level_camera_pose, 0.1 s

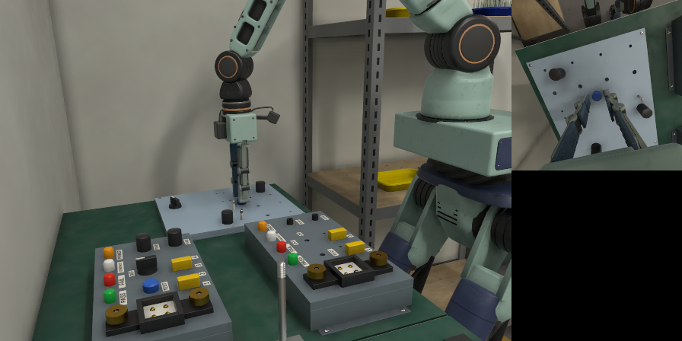R -45 316 934, 0 100 0, 33 0 -94, 33. Base. Camera 348, -1 28 96, 100 3 0
R489579484500600500533500406033 B500500500

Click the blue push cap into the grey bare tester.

R489581484500600500533500406033
